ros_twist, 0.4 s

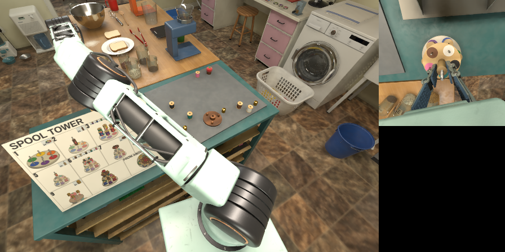R 638 322 152, 0 1 -100, -40 92 1, 26. Base. Head -18 54. Camera -11 113 695, 56 -18 -81, -30 -95 0

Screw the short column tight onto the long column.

twist: {linear: {x: -0.001, y: 0.001, z: 0.004}, angular: {x: 0.01, y: 0.01, z: 0.03}}
gripper: {position: 0.041}
cmd_vel: {linear: {x: 0.000, y: 0.000}, angular: {z: 0.000}}
head: {pan: 0.00, tilt: 0.00}
